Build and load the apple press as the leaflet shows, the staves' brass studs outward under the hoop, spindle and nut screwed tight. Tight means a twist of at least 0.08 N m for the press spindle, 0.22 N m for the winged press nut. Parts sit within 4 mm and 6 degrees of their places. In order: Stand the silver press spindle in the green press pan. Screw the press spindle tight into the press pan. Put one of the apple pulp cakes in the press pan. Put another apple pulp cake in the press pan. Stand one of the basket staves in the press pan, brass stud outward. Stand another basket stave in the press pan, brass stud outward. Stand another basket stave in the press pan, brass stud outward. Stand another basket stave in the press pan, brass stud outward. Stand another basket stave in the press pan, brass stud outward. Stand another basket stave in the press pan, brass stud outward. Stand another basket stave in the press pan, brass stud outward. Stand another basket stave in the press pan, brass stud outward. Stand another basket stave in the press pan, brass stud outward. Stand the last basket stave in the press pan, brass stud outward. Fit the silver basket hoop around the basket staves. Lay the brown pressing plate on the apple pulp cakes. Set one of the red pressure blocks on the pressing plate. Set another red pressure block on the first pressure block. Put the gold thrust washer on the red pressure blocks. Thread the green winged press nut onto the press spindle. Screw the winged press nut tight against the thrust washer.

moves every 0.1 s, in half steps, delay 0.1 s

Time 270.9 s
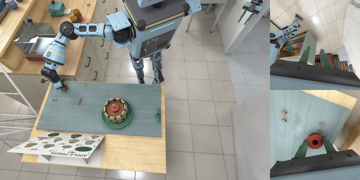C562 R346758389500600500456500590051e382671449 L688703493470587461576497435034e637646552

R506452497
R532436488500502500500
R561434475500504500500
R584438462501504499500
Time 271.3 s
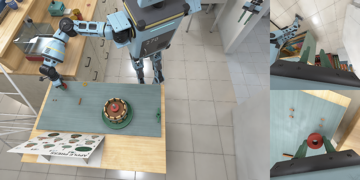C562 R352746386500600499458500591051e383664452 L688703493470587461576497435034e637646552

R600444456501504499500e503476500
R606448454500504500500e502482493
R606450454500504500500e501484483
R609454454e499488472
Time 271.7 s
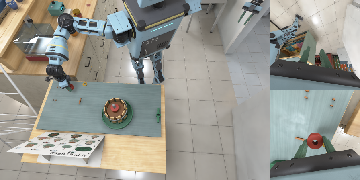C562 R375734376499600500461500592051e384659451 L688703493470587461576497435034e637646552

R610456452500502497500e498494462
R610458452500502497500e498498453
R609460454501502499500e499504445
R610460452500504500500e501508435
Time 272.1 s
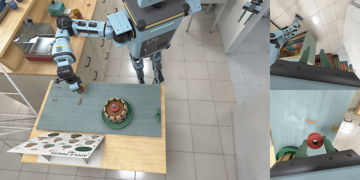C562 R402724365500600500462500593051e383659441 L688703493470587461576497435034e637646551

R609460451e503512425
R609462451e508518415
R610464452501502499500e514524407
R612466451501504499500e521530401
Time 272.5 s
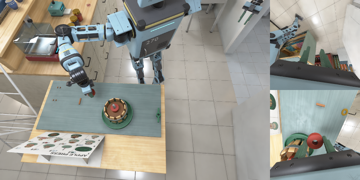C562 R423716356500600500464499593051e385662423 L688703493470587462576497435034e637646552

R612466451
R612470451500502500500
R612474451500504500500
R606480454500504500500
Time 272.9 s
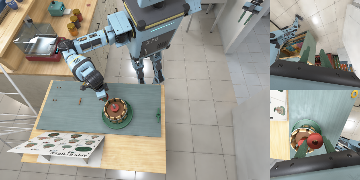C562 R450709344500600501467499594051e394670399 L688703493470587461576497435034e637646552

R594486459499504499500
R570498470497504500500
R543508483
R522510491500502500500
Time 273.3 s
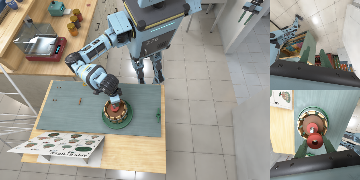C562 R464709338500600500469500595051e405675385 L688703493470587461576497435034e637646552

R507506496
R501502499
hold
hold
R480500496
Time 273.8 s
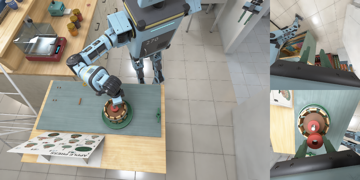C562 R464709337500600500469500595051e406675384 L688703493470587461576497435034e637646552

R462500491
R459502491
R468504491499500501500
R482506495
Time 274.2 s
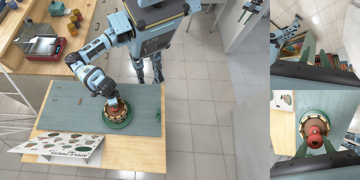C562 R456710336500600500469500595051e403674387 L688703493470587461576497435034e637646552

R493510498
R499512499
R500512500
R500512500
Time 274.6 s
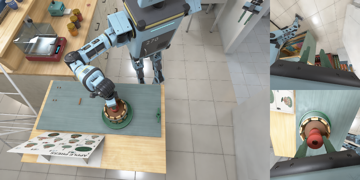C562 R456712335499600500469500595051e402674388 L688703493470587461576497435034e637646552

R500512500
hold
hold
hold
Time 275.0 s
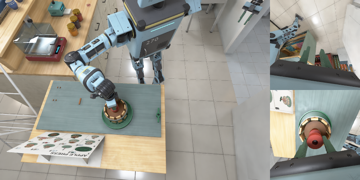C562 R456714335499600500469500595051e402675388 L688703493470587461576497435034e637646552

R500518500
R500534503
R500536503
R500526500
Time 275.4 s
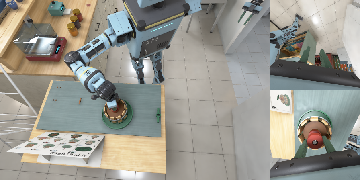C562 R456720335499600500469500595051e401675389 L688703493470587461576497435034e637646552

R500518500
R500512500
R499508501
R499508501
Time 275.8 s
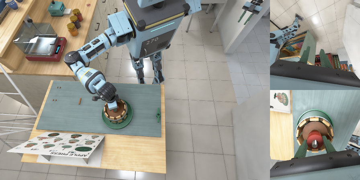C562 R456722335499600499469500595051e401676389 L688703493470587461576497435034e637646552

hold
hold
hold
R500502500501500501514
R500502500501500501512
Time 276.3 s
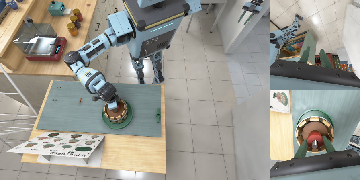C562 R456723335499600500469500595052e401676389 L688703493470587461576497435034e637646552

R500500500500500500500
hold
R500490500
R500472500
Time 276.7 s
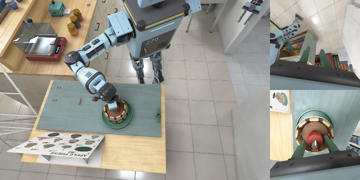C562 R455722336499600500469500595063e401676389 L688703493470587461576497435034e637646552

R500460500
R500458500
R496454504500496500500
R487446512500488500500
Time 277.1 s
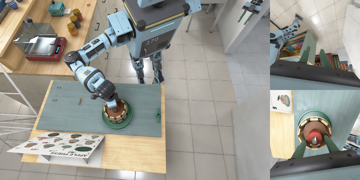C562 R455713336499600500468500595063e401675389 L688703493470587461576497435034e637646552

R466450531500480500500
R439466555500476500500
R419486572501476499493
R413502577501480499500e443466610
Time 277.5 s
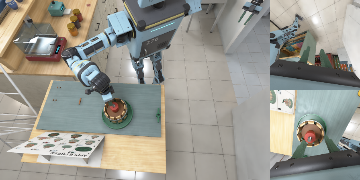C562 R446705344499600499455500589063e392668402 L688703493470587461576497435034e637646552

R415514579501482501500e451468619
R416524577500484500500e463472621
R418530576503484500500
R418532576501484499500
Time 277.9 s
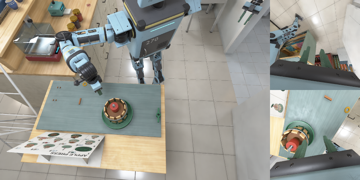C562 R425710363499600500442500581056e384662428 L688703493470587461576497435034e637646552

R416538575500484500500
R419544572500486500500
R421548571503486500500e507498598
R422552569501484501500e512506591
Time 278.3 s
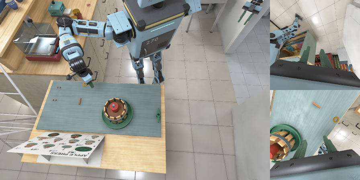C562 R407720380500600501433499574056e384659453 L688703493470587461576497435034e637646552

R425556567500484500500e515508583
R430562565500482500500e516508572
R437568559500482500500e515512556
R446572548500482500500e511514539
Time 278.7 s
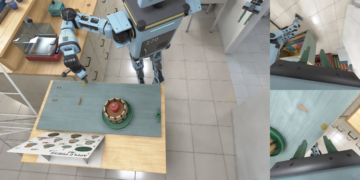C562 R392733394500600500424500565056e387661468 L688703493470587461576497435034e637646552

R463564533500482500500e506516522
R479550519500486500500e501514507
R491534508501492501500e499510499
R497516503500496503500
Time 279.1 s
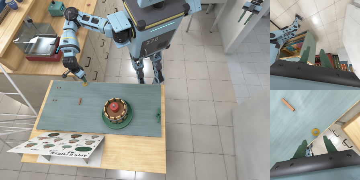C562 R386744399500600501418500557056e388664471 L688703493470587461576497435034e637646552

R500504500500498500500
hold
hold
hold
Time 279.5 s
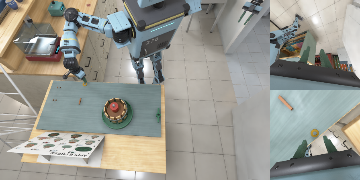C562 R386746399500600501417500556056e388664471 L688703493470587461576497435034e637646552

R497522497
R496544496499500501500
R496550496e493504480
R497546497e491492475
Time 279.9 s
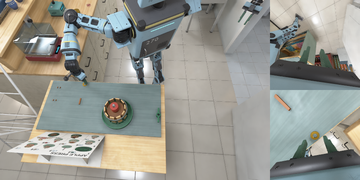C562 R385754398500600500417500556056e387666468 L688703493470587461576497435034e637646552

R497540500e494496478
R499532499499500499460
R500518500499500499460
R500506500500500500460
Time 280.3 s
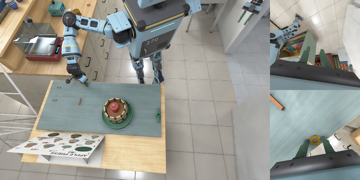C562 R385760398500600500417500556035e386666465 L688703493470587461576497435034e637646551

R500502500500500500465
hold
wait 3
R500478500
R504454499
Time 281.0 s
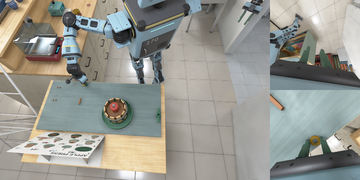C562 R385758397500600500417500556034e386665465 L688703493470587461576497435034e637646551

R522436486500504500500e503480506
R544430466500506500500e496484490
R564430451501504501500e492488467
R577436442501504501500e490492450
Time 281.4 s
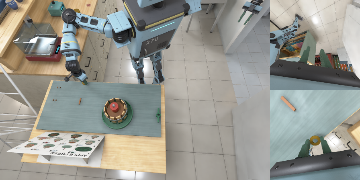C562 R392745393500600499419500558035e386661463 L688703493470587461576497435034e637646552

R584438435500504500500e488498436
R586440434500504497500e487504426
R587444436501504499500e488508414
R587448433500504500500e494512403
